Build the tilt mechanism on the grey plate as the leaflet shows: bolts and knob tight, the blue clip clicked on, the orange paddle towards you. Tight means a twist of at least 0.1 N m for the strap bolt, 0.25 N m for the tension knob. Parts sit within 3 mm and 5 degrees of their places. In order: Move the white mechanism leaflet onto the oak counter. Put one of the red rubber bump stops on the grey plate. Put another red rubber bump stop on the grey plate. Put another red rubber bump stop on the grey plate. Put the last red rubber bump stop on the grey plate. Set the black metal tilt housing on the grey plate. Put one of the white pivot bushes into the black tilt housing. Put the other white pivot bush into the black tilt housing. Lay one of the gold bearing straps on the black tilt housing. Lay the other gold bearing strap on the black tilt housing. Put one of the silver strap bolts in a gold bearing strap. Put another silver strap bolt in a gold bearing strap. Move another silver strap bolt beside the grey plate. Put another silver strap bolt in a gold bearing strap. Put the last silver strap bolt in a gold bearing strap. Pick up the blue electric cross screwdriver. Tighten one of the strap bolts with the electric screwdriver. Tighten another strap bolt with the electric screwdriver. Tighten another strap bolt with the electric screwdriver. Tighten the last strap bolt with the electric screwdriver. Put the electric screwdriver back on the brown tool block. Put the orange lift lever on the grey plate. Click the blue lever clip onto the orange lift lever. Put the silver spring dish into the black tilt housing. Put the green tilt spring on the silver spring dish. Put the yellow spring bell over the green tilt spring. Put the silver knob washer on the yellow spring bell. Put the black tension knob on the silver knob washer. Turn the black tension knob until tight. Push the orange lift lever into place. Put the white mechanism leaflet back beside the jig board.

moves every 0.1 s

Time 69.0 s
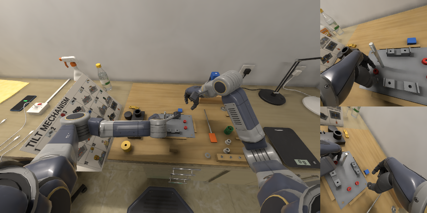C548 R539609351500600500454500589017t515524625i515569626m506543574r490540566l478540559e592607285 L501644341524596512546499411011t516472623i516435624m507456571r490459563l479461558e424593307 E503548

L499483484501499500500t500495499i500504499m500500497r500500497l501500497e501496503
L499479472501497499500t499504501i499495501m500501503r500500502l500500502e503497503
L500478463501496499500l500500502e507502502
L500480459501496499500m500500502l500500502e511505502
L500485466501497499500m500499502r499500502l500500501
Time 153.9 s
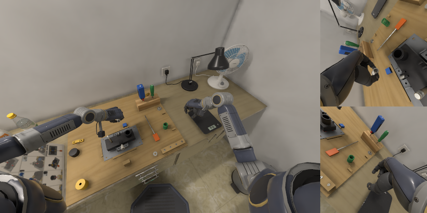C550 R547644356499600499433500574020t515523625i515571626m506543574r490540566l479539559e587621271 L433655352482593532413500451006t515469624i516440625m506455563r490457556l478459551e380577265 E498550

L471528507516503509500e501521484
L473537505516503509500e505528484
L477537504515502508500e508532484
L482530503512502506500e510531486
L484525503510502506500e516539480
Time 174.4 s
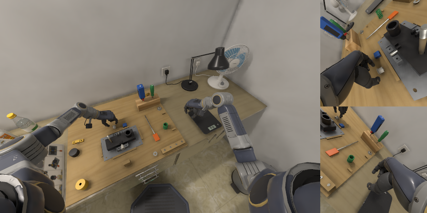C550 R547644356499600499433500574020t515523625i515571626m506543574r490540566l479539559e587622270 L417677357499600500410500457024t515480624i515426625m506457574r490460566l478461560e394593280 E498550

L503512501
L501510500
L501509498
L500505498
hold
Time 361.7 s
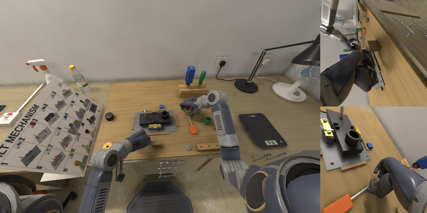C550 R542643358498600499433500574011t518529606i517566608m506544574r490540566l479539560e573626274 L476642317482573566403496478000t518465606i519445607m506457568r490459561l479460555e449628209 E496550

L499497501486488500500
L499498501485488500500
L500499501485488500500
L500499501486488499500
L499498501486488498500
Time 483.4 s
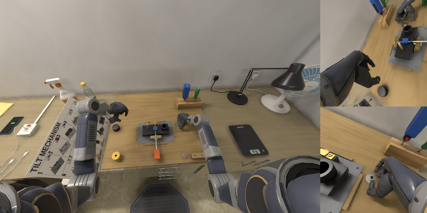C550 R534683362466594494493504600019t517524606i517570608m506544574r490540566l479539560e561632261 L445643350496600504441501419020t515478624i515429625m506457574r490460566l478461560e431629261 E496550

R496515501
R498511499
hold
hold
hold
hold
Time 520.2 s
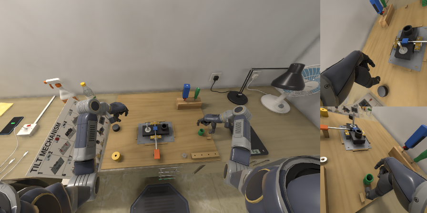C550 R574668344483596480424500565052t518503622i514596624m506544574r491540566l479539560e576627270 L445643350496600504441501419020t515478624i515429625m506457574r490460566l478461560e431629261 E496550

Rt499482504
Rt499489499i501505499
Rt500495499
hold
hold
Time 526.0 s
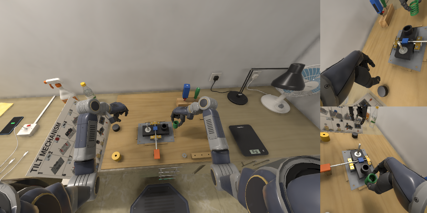C550 R523650346484597480424501565017t515523625i515564626m506545563r490543556l478542551e564629271 L445643350496600504441501419020t515478624i515429625m506457574r490460566l478461560e431629261 E496550

R453479500e497494517
R453478500e496493521
R453478500e493491523
R453479500
R454481500
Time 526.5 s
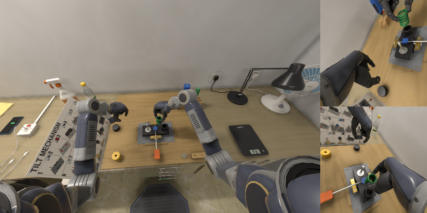C550 R497639346484597480424501565017t515523625i515564626m506545563r490543556l478542551e561625282 L445643350496600504441501419020t515478624i515429625m506457574r490460566l478461560e431629261 E496550

R459493500
R466505500501500501500
R478512499
R490513499
R498509499
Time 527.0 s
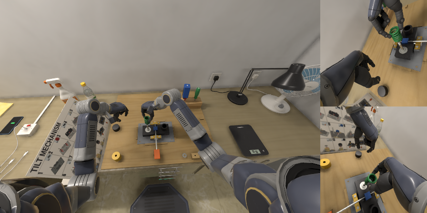C550 R481641346484597480424501565017t515523625i515564626m506545563r490543556l478542551e556623286 L445644350496600504441501419020t515478624i515429625m506457574r490460566l478461560e432629261 E496550

hold
Rt502513497
hold
hold
hold
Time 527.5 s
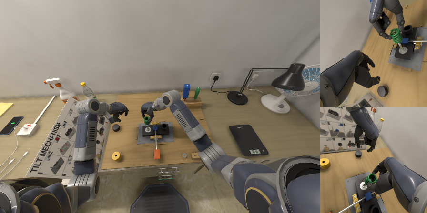C550 R481642346483597481424500565016t516523625i515564626m506545563r490543556l478542551e556623286 L445644350496600504441501419020t515478624i515429625m506457574r490460566l478461560e432629261 E496550

hold
hold
R501499499
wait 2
R500505500
R500512501
R500520500
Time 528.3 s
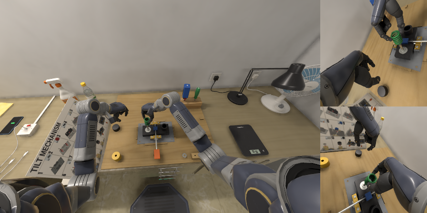C550 R481646347483597480424500565016t516523625i515564626m506545563r490543556l478542551e555624285 L445644350496600504441501419020t515478624i515429625m506457574r490460566l478461560e432629261 E496550

R500525499
R500527499
R500526499
R501521499
R501514499
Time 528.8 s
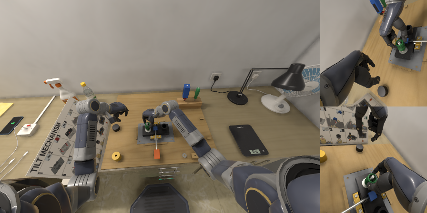C550 R481659347483597480424500565016t516523625i515564626m506545563r490543556l478542551e555626281 L445644350496600504441501419020t515478624i515429625m506457574r490460566l478461560e432629261 E496550

R501506499
hold
hold
hold
R500501499
R499503498
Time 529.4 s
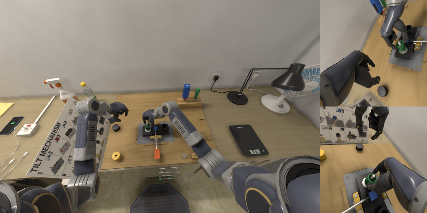C550 R481660347483597481424500565016t516523625i515564626m506545563r490543556l478542551e555626280 L445644350496600504441501419020t515478624i515429625m506457574r490460566l478461560e432629261 E496550

R499504498
R500505499
R501505499
R501504499
hold
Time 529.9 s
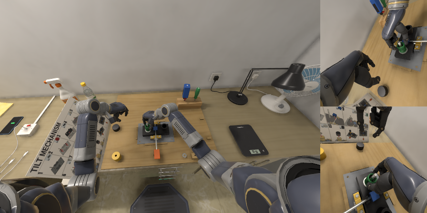C550 R481663347483597481424500565016t516523625i515564626m506545563r490543556l478542551e555627279 L445644350496600504441501419020t515478624i515429625m506457574r490460566l478461560e432629261 E496550

Rt500513497
hold
hold
Rt500506499i501494499 Lt500509500i500491500
Rt501500500i500499500 Lt500514500i500486500
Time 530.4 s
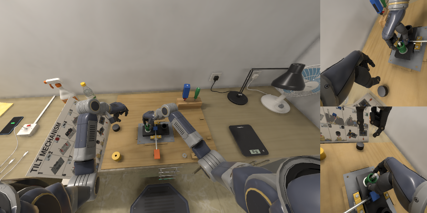C550 R481663347483597481424500565017t515523625i515565626m506545563r490543556l478542551e555627279 L445644350496600504441501419023t515479624i515427625m506456574r490460566l478461560e432629261 E496550

Rt501498500i500501500
Rt500497500i500502500
Rt500497500i500504500
Rt500493500i500510500m500499503r500499502l500499501
Rt500496500m500499506r500497503l501497503
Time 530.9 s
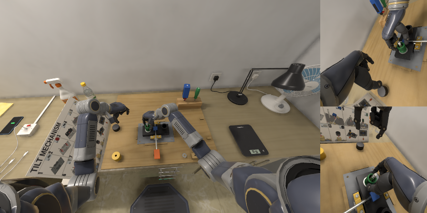C550 R481663347483597481424500565024t516518625i515570626m506544563r490543556l478542551e555627279 L445644350496600504441501419041t515492624i515415625m506456574r490460566l478461560e432629261 E496550

Rt500499500r500498506l501498506
Rm500500506r500499504l501499504
Rm500500506
Rr500500502l500500502
hold
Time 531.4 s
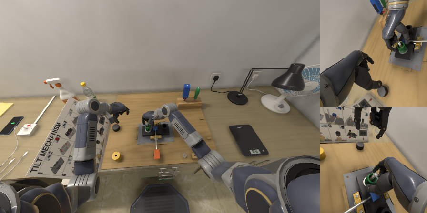C550 R481663347483597481424500565028t516517625i515576626m506543573r490541562l478540556e555627279 L445644350496600504441501419041t515492624i515415625m506456574r490460566l478461560e432629261 E496550

Rr500500502 L499502494500500499500
Rr500500502l500500502 L497506486498501498500
R501497499r500500502 L494512475497501496500
R501493499r500500502 L490519463495502495500
R502487500r500500502 L487524455494502493500
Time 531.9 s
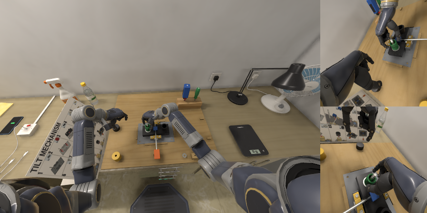C550 R481662347483597481424500565028t516517625i515576626m506543574r490540565l478540559e555627279 L442649339501600500440501420041t515492624i515415625m506456574r490460566l478461560e435632253 E496550

R503481502l501499501 L487525452494502493500
R503475503 L487526452494503493500
R503470503 L487526453493503493500
R503472502 L488526455493503493500
R501476500 L489526457494502493500
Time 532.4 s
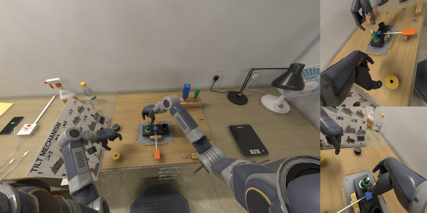C550 R482649349483597481424500565028t516517625i515576626m506543574r490540566l479539560e555625284 L435663314515598488436501423041t515492624i515415625m506456574r490460566l478461560e446634239 E496550

R500484499 L492523466495502495500
R500493499 L496517480497501497500
L499510491
L500504497
R501499499
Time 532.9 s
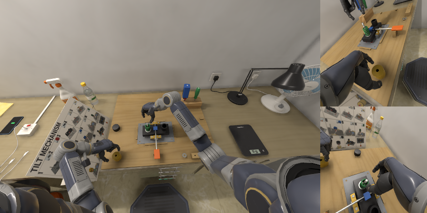C550 R482645349483597481424500565028t516517625i515576626m506543574r490540566l479539560e555624286 L433671304520597484435501424041t515492624i515415625m506456574r490460566l478461560e451634236 E496550

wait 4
L501499499
hold
hold
hold
L504507501499501500500
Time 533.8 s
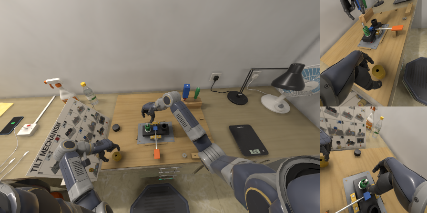C550 R482645349483597481424500565028t516517625i515576626m506543574r490540566l479539560e555624286 L433671304520597484435501424041t515492624i515415625m506456574r490460566l478461560e451634236 E496550

L507514503
L506516501
L504514499500500501500
L502508498
hold
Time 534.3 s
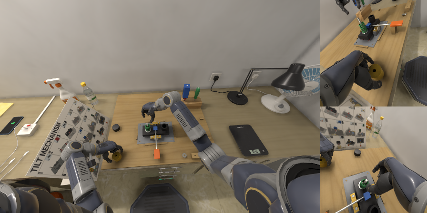C550 R482645349483597481424500565028t516517625i515576626m506543574r490540566l479539560e555624286 L436678304519597482434499425041t515492624i515415625m506456574r490460566l478461560e451634235 E496550

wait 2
Lt500493500i500506500
hold
Li500505500
Lt500497500i500505500
Lt500497500i500505500
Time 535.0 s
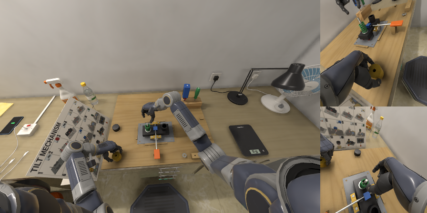C550 R482645349483597481424500565028t516517625i515576626m506543574r490540566l479539560e555624286 L436678304519597482435499424031t515485624i515421625m506456574r490460566l478461560e451634235 E496550

Lt500497500i500505500
Lt500496500i500505500
Lt500497500i500503500
Lt501492499i501508499m500500498r500499498l500499498
Lt501486498i501513498m500500497r500500497l501500497
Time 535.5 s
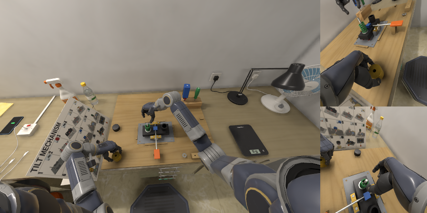C550 R482645349483597481424500565028t516517625i515576626m506543574r490540566l479539560e555624286 L436678304519597482435499424027t515483625i515425625m506456574r490460566l478461559e451634235 E496550

Li501513497m500500497r500500497l501499497
Lt501484497i502515497m500500497r500500497l501499497
Li502515497m500500497r500500497
Lm500500497r500500497l500500498
Lm500500497r500500497l500500498
